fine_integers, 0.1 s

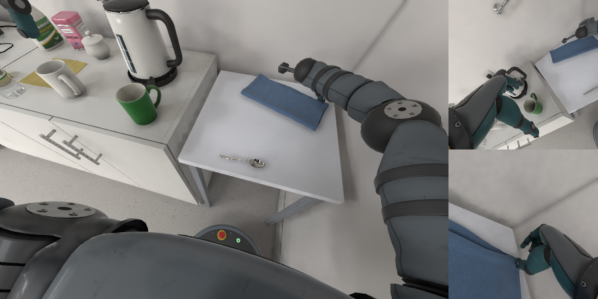R 669 -212 37, 11 -45 -89, 79 -51 35, 14, tips 15 27 124, 15 67 126, 6 43 74, -10 40 66, -21 39 60. L 313 275 357, 0 0 -100, -100 0 0, 96, tips 15 12 123, 21 -106 124, 4 -106 125, -13 -107 122, -28 -104 102. Camera 120 20 433, 50 14 -86, 27 -96 0
66949,-21158,3724,23845,12053,-1530,1365,1483,2666,12429,1542,6726,12596,611,4337,7387,-997,3979,6612,-2120,3868,6000,31318,27502,35687,22196,-22197,-1,9600,1503,1196,12309,2112,-10564,12424,402,-10617,12530,-1257,-10692,12153,-2816,-10435,10223

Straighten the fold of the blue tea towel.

67945,-21561,5865,23809,12061,-1460,1373,1477,2657,12430,1465,6767,12587,574,4380,7341,-1003,3979,6598,-2135,3913,5982,31279,27509,35692,22205,-22202,7,9600,1503,1196,12309,2112,-10563,12425,402,-10616,12531,-1257,-10692,12153,-2816,-10435,10224
